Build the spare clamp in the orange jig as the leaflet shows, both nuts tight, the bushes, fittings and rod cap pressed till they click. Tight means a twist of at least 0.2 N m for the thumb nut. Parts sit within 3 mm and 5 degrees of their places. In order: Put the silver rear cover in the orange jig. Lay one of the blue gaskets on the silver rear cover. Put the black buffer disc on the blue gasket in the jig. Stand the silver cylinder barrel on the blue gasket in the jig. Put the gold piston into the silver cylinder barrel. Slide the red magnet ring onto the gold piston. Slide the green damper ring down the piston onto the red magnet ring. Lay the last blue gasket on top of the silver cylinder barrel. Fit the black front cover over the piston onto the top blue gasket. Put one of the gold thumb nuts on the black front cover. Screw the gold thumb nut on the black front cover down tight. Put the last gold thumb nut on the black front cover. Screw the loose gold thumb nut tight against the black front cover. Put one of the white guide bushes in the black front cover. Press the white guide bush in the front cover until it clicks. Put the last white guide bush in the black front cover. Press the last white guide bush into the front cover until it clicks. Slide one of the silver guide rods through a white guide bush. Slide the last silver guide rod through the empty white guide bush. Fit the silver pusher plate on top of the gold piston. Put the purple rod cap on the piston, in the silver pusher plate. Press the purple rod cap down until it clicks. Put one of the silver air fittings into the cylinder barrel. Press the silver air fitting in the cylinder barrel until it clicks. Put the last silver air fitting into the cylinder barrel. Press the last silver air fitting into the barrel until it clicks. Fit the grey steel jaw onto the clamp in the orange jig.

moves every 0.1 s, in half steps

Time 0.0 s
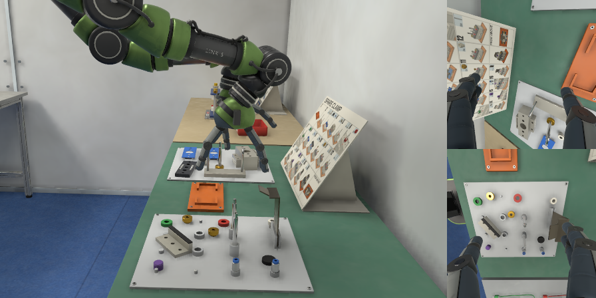C517 R506581467500600500600500508126t500425646i512574647m488574647e445496442 L521581538548588504412548493126t500575645i512426647m488426647e423519530

R493496497 L496498498
L493496510501498498500
L489494530501494494500
L477490560501488489500
L464486589502482486500
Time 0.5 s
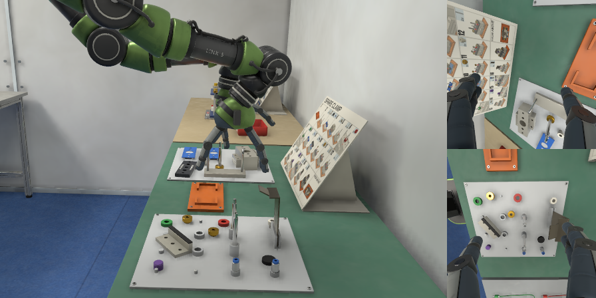C517 R506581467500600500600500508126t500425646i512574647m488574647e445496442 L520580542550587505414550491126t500575645i512426647m488426647e420521532

L450480609502478481500
L440476618505478480500
L429472617505476478500
L423466612505476478500
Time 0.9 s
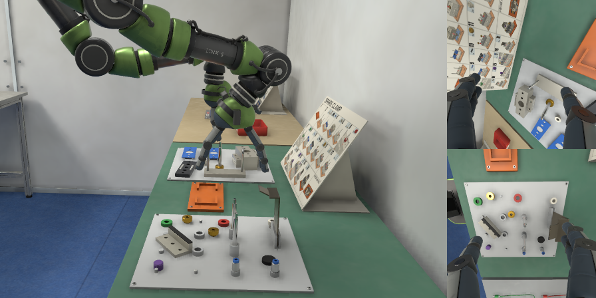C517 R506581467500600500600500508126t500425646i512574647m488574647e445496442 L511577560557581513421559482126t500575645i512426647m488426647e409529537

L417464605507476479500
L411460598507476479500
L406456591509476480500
L399452586509476480500
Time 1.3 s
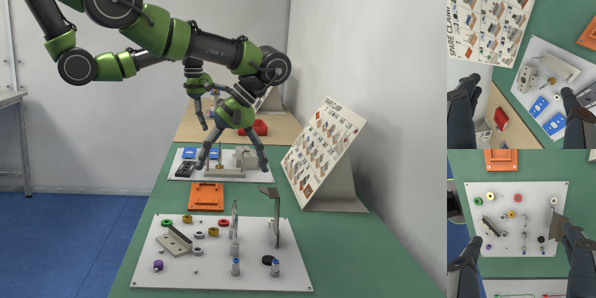C517 R506581467500600500600500508126t500425646i512574647m488574647e446496442 L498570577564573524432568474126t500575645i512426647m488426647e395536539

L396448578509476480500
L393446572509476480500
L390444562511476481500
L387440556512476483500
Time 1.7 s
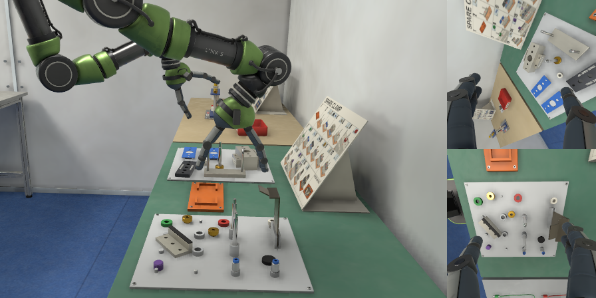C517 R505581467500600500600500508126t500425646i512574647m488574647e446496442 L481562590568564536444577470126t500575645i512426647m488426647e381541537

L384438548512478483500
L382434541512478483500
L389438531511480485500
L402442521510480487500
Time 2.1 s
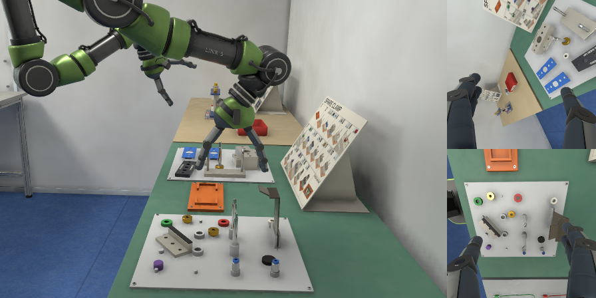C517 R505581467500600500600500508126t500425646i512574647m488574647e446496442 L463552598568555547455583468126t500575645i512426647m488426647e368543532

L423454515509484491500
L443464509506488492500
L465478504
L482486501
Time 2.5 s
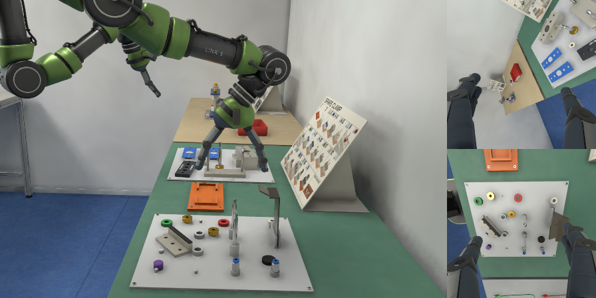C517 R505581467500600500600500508126t500425646i512574647m488574647e446495442 L452545600567550554461587468126t500575645i512426647m488426647e363544528

L492494499
hold
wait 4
L495496496
hold
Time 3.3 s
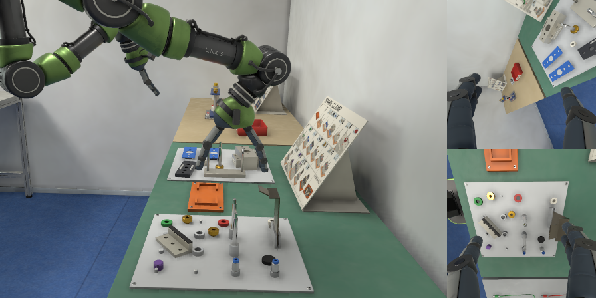C517 R505581467500600500600500508126t500425646i512574647m488574647e446496442 L451545600567550555462587468126t500575645i512426647m488426647e362544528

hold
hold
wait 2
R498498495499504497500
R503502488498508495500
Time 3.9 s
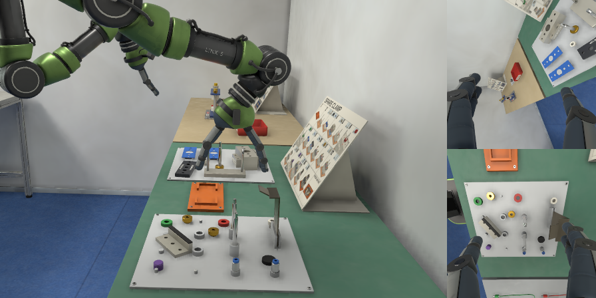C517 R506581467500600500600500507126t500425646i512574647m488574647e446496442 L451544600567550555461587468126t500575645i512426647m488426647e362544528

R509506480497516492500
R513508471496524489500
R517510464492532488500
R518510455491538485500
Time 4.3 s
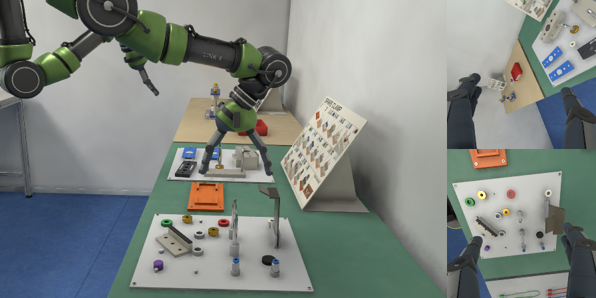C517 R508582464505600497600495496126t500425646i512574647m488574647e444500440 L451544600567550555461587468126t500575645i512426647m488426647e362544528

R518510447490546482500
R515510439491554481500
R510508430491560481500
R502504424491566481500
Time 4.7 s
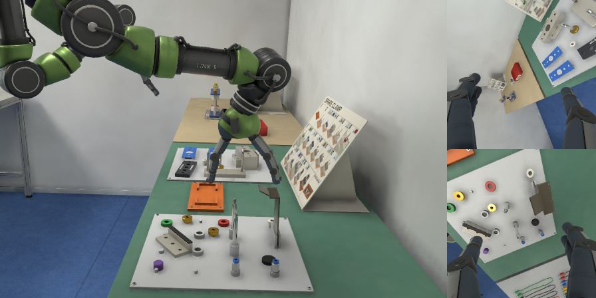C517 R511584454513599489594485469126t500425646i512574647m488574647e438509434 L451544600567550555461587468126t500575645i512426647m488426647e362544528

R493500420493570481500
R481496417495576482500
R467490417497580483500
R453484419500582485500
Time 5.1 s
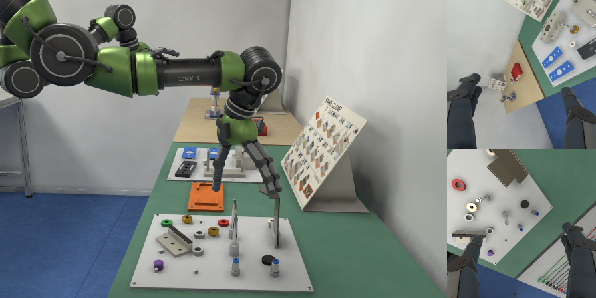C517 R510584441516597479571475435126t500425646i512574647m488574647e428521426 L451544600567550555461587468126t500575645i512426647m488426647e362544528

R439478422504582486500
R428472427507582490500
R418468434509582491500
R411462444512580492500
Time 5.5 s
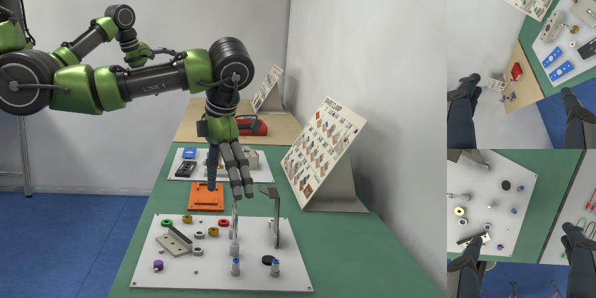C517 R499580429512596476533473409126t500425646i512574647m488574647e413532419 L451544600567550555462587468126t500575645i512426647m488426647e362544528

R404458454515578496500
R402454464517574497500
R401452472519570498500
R402452479520564500500
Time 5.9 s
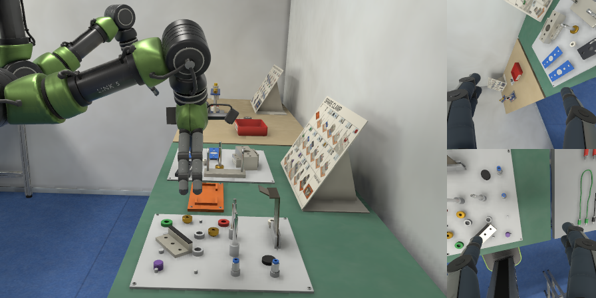C517 R484573423505598481491482402126t500425646i512574647m488574647e397539416 L451544600567550555462587468126t500575645i512426647m488426647e362544528

R406452488520556500500
R413452493520550500500
R421454499520544500500
R431458502517538501500
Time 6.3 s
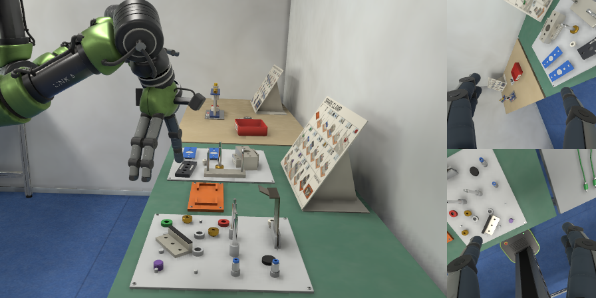C517 R471566421502599490465491407126t500425646i512574647m488574647e383543415 L451544600567550555462587468126t500575645i512426647m488426647e362544528

R444464503514530502500
R454472503513522501500
R468480503508516501500
R479488502
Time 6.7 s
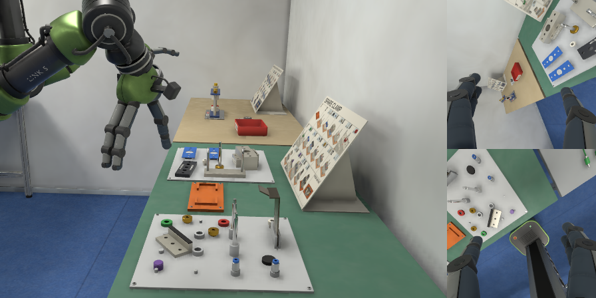C517 R462560422500600498450499413126t500425646i512574647m488574647e376544415 L451544600567550555462587468126t500575645i512426647m488426647e362544528

hold
hold
R498498499
hold
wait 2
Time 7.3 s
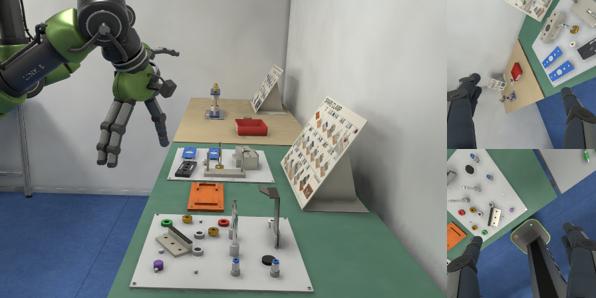C517 R461559422500600499448499415126t500425646i512574647m488574647e376544415 L451544600567550555462587468126t500575645i512426647m488426647e362544528

hold
R496498498
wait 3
B501502501
B504508503
B508518506
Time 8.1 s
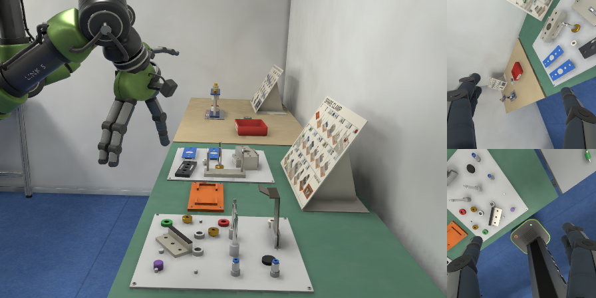C517 R461559424500600500448500414126t500425646i512574647m488574647e376544416 L451544602567549555462587469126t500575645i512426647m488426647e362544529

R499498506500500500500 L499502506500500500500 B513529509
L501506512 B518538512
B521546515
B524552518
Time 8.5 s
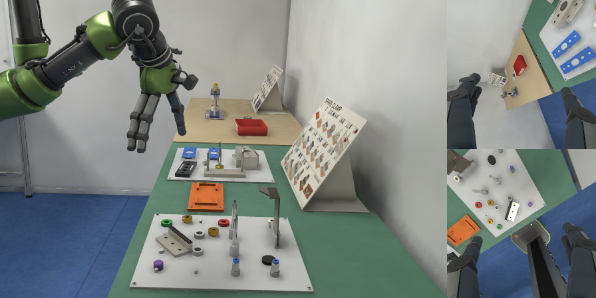C517 R470559448500600500452500412126t500425646i512574647m488574647e384544433 L452544625565550558463587467126t500575645i512426647m488426647e366544546

B526557520
B527560520
B527562521
B527561521
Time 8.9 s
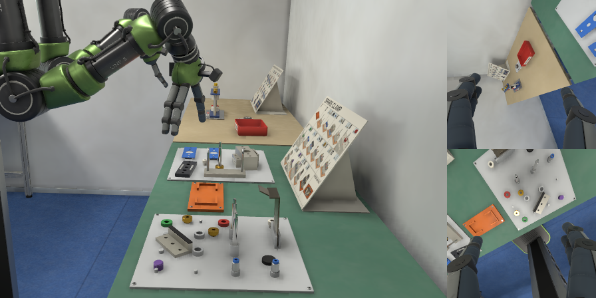C517 R480559482500600500457500410126t500425646i512574647m488574647e395544462 L452544658561550562465587465126t500575645i512426647m488426647e370544573

B526559520
B525555518
B522549516
B519541514
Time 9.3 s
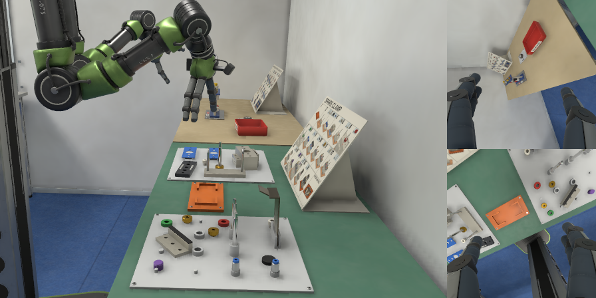C517 R487559514500600499462499408126t500425646i512574647m488574647e404544489 L450545688558550565467587463126t500575645i512426647m488426647e373544599

B515532511
B511523508
B506513505
hold
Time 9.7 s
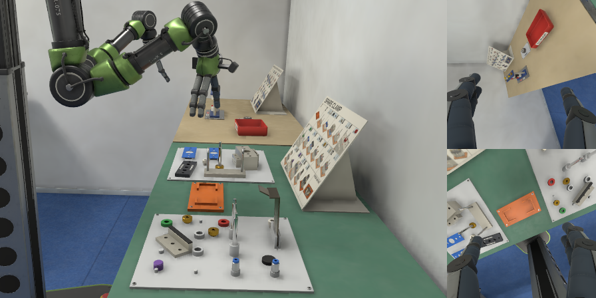C517 R490559525500600499464499407126t500425646i512574647m488574647e407544502 L449545698556550566468587462126t500575645i512426647m488426647e374544610

hold
hold
hold
hold
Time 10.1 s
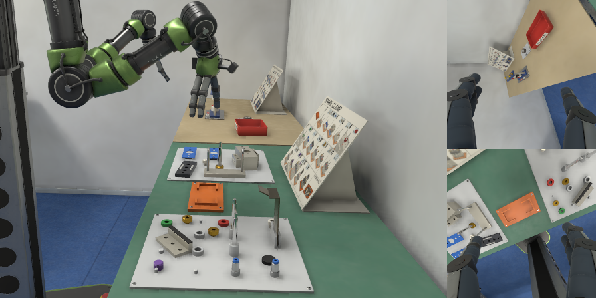C517 R490559524500600500464500407126t500425646i512574647m488574647e407544502 L449544697556549566468587463126t500575645i512426647m488426647e374544610

hold
hold
hold
hold
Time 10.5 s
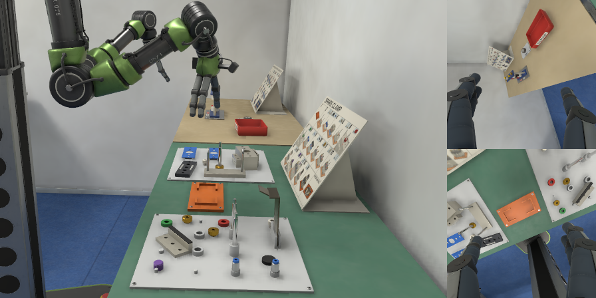C517 R490559525500600500464500407126t500425646i512574647m488574647e407544502 L449545698556550566468587462126t500575645i512426647m488426647e374544610

hold
hold
hold
hold
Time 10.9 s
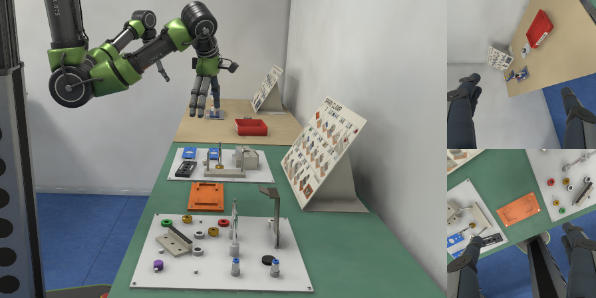C517 R490559524500600500464500407126t500425646i512574647m488574647e407544502 L449544697556550566468587462126t500575645i512426647m488426647e374544610

R498502499 L498502499
R498512499e500514500 L498512499e500514500
R497528498e500530500 L497528498e500530500
R497546498e500546500 L497546498e500546500
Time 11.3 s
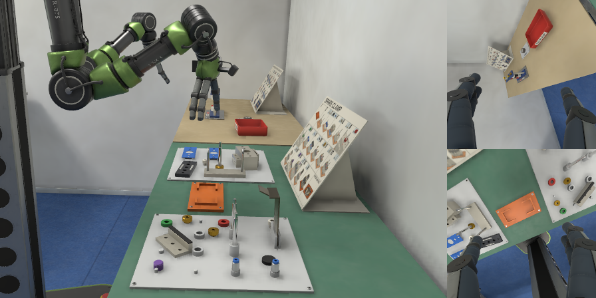C517 R490562524500600500464500407126t500425646i512574647m488574647e407545502 L449547697556550566468587462126t500575645i512426647m488426647e374545610

R498562499e497554501 L498560499e497554498
R498564499e497556501 L498564499e497556498
R498564499e497556501 L498562499e497556498
R498556499e500556500 L498556499e500556500
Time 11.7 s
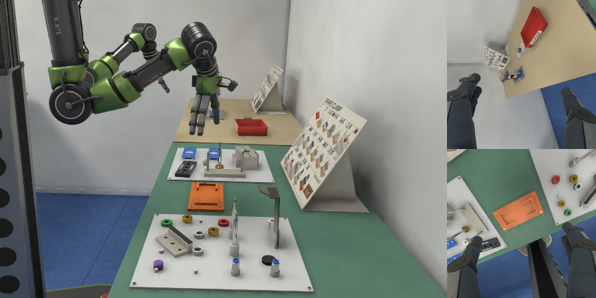C517 R490572524500600500464500407126t500425646i512574647m488574647e407554502 L449558697556550566468587462126t500575645i512426647m488426647e373554610

R498556499e500556500 L498554499e502556501
R498554499e502556501 L498554499e502556501
R498554499e500556500 L498554499e502556501
R498552499e502556501 L498552499e502556501
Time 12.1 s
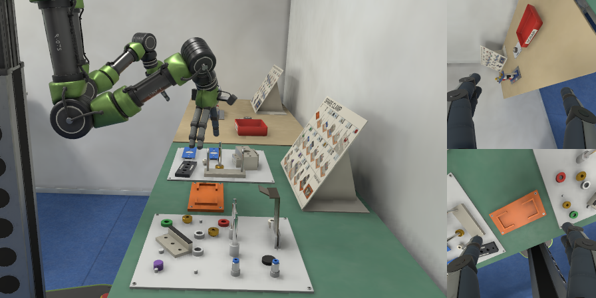C517 R490580524500600500464500407126t500425646i512574647m488574647e407563502 L449566697556550566468587462126t500575645i512426647m488426647e373563610

R498544499e507556500 L497544501e504556505
R498528499e507542500 L497528501e505542506
hold
hold
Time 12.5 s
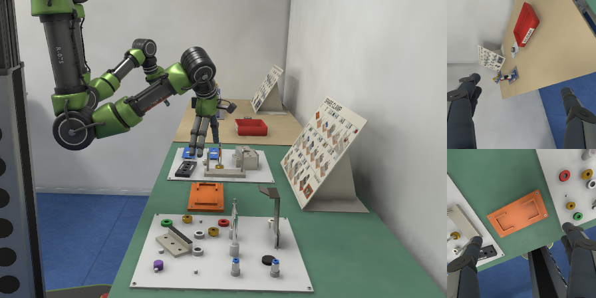C517 R490586524500600500464500407126t500425646i512574647m488574647e407570502 L449571698556550566468587462126t500575645i512426647m488426647e374571610

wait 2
E496500
E477498
E447496
E413493
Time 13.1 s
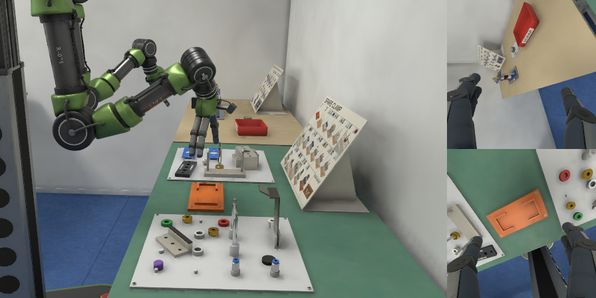C517 R490586524500600500464500407126t500425646i512574647m488574647e407571502 L449571698556550566468587462126t500575645i512426647m488426647e374571610

E387491
E375490
E381491
E404492
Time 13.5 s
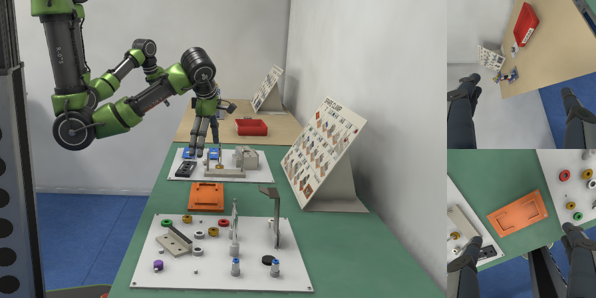C517 R490586524500600500464500407126t500425646i512574647m488574647e407571502 L449571698556550566468587462126t500575645i512426647m488426647e374571610

E439495
hold
hold
hold
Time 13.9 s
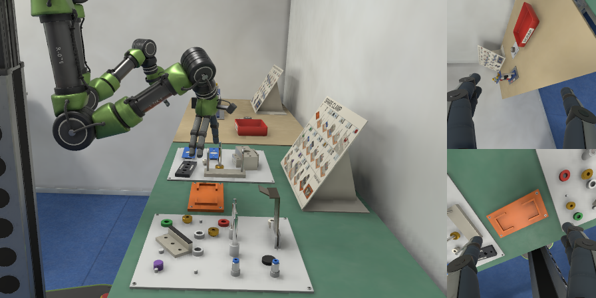C517 R490586524500600500464500407126t500425646i512574647m488574647e407571502 L449571698556550566468587462126t500575645i512426647m488426647e374571610

hold
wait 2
R506502523500496500500t500503500i500497500m500497500
R515506548500490500500t500512500i500489500m500489500
R527510580500482500500i500488500m500488500
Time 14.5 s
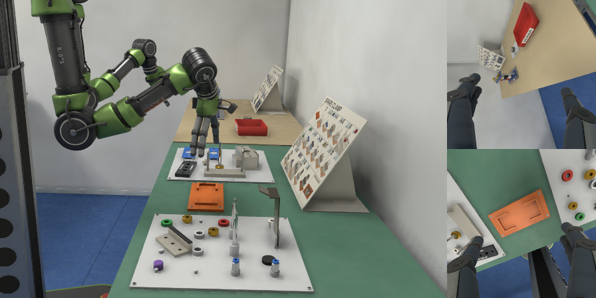C517 R491587527500600500466499406123t500429646i512570647m488570647e409570502 L449571698556550566468587462126t500575645i512426647m488426647e374571610

R535514603500478500500t500511499i500489499m500489499
R540516617502476500500t500510499i500490499m500490499
R541516625502474500500t500511500i500489500m500489500
R541516627502474500500t500512500i500488500m500488500
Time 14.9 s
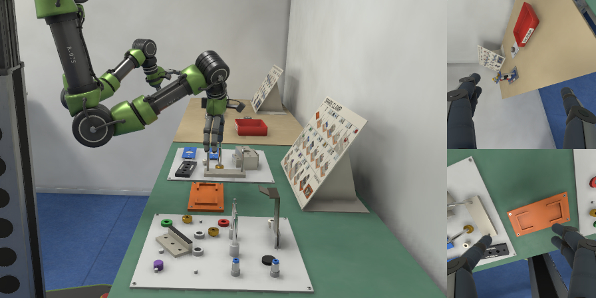C517 R497589545499600499478499402095t500443645i512555646m488555646e418569506 L449571698556550566468587462126t500575645i512426647m488426647e374571610

R541516627502472500500t500513500i500487500m500487500
R543516624502474498500t500512500i500488500m500488500
R540516619502474498500t500504500i500497500m500497500
R531520594502480498500t500517498i500487499m500487499
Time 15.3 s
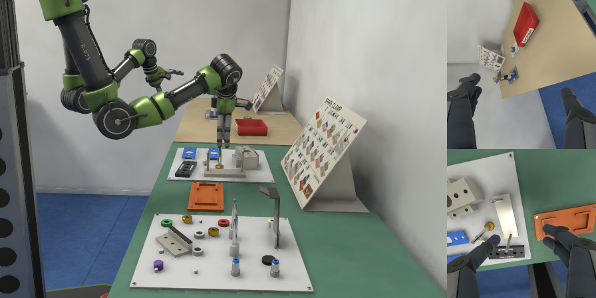C517 R503592562499600499491499400070t500456645i512543646m488543646e429565514 L449571698556550566468587462126t500575645i512426647m488426647e374571610

R522524565502486500500t500503500i500498500m500498500
R510520535t500517497i500486498m500486498
Rt500495501i500502501m500502501
Rt500495501
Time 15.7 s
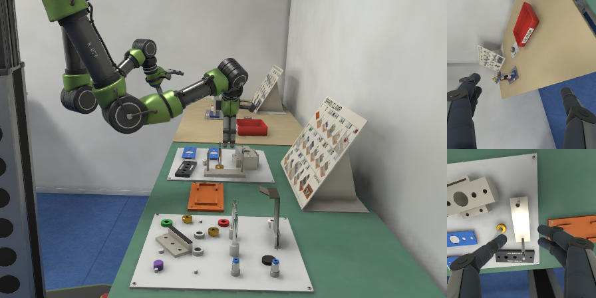C517 R507595574499600499499499400048t500468644i512533646m488533646e433563518 L449572698556550566468587462126t500575645i512426647m488426647e374571610

Ri500506501m500506501
hold
hold
hold
R500524498
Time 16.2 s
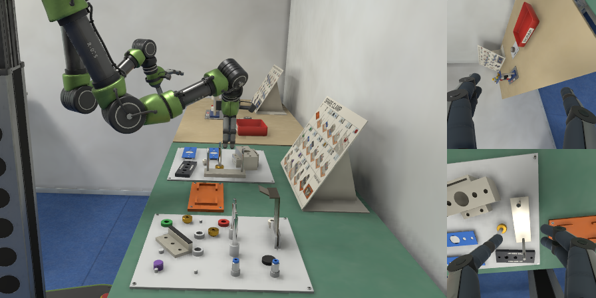C517 R507596574500600500499500400062t500460646i512539647m488539647e433563518 L449572698556550566468587462126t500575645i512426647m488426647e374571610

R500550498
R498576498
R498586498
R498592500502498498500
